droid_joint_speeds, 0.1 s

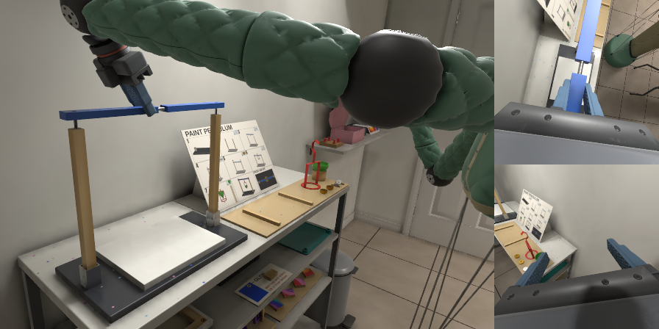R joints 9 41 41 133 -100 85 -30, 573 -516 408, 84 43 -34, 54 -76 36, 110. L joints 97 57 -85 59 -62 104 -93, 875 596 376, -9 -49 -87, -98 19 0, 25. Torso joints 735. Base. Camera 379 1115 465, 41 -87 -28, -90 -44 6

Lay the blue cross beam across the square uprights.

[0.00, 0.00, 0.00, 0.00, 0.00, 0.00, 0.00, 0.00, -0.03, 0.01, 0.00, 0.01, 0.00, -0.03, -0.02, 0.87, 0.000, 0.000, 0.000, 0.00]
